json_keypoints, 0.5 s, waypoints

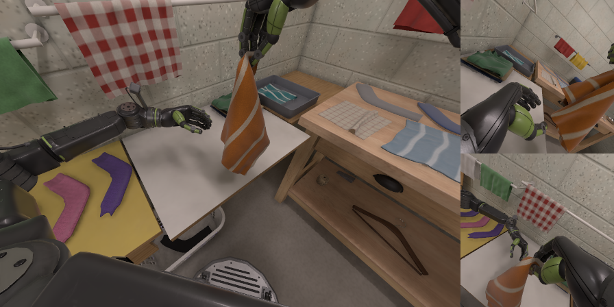R 455 48 386, -9 22 -97, 49 86 15, 0, tips 18 44 122, 22 58 126, 5 58 125, -12 52 122, -27 54 109. L 479 188 177, -29 -92 -26, -96 30 0, 37, tips 15 -21 124, 21 -73 125, 4 -73 125, -12 -73 122, -27 -75 109. Base. Head 12 48. Camera 100 18 495, 65 14 -74, 21 -98 0
{"right": {"points": [466.1, 22.0, 502.6, 450.2, 39.8, 384.5, 459.9, 57.1, 387.5], "thumb": [17.6, 44.3, 122.3], "index": [21.6, 58.3, 126.0], "middle": [4.5, 57.7, 124.9], "ring": [-12.2, 52.3, 121.6], "little": [-27.0, 54.4, 109.3]}, "left": {"points": [513.1, 298.7, 208.9, 451.5, 196.6, 177.5, 506.0, 179.7, 177.4], "thumb": [14.7, -20.8, 124.4], "index": [20.8, -72.6, 125.3], "middle": [4.4, -73.2, 125.3], "ring": [-12.1, -73.2, 121.6], "little": [-27.3, -75.2, 109.3]}, "base": [0.0, 0.0, 0.000], "head": [0.210, 0.837]}

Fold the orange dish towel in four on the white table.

{"right": {"points": [464.8, 24.1, 502.0, 447.4, 37.8, 383.7, 455.4, 55.9, 386.3], "thumb": [17.9, 60.2, 115.1], "index": [20.4, 45.0, 120.8], "middle": [4.1, 52.3, 122.9], "ring": [-12.2, 52.2, 121.6], "little": [-27.1, 55.2, 109.3]}, "left": {"points": [527.2, 295.8, 207.8, 459.4, 197.8, 176.1, 512.4, 177.5, 176.2], "thumb": [14.8, -21.1, 124.4], "index": [20.8, -71.9, 125.3], "ring": [-12.0, -72.9, 121.6], "little": [-27.3, -75.0, 109.3]}, "base": [0.1, 0.1, 0.000]}
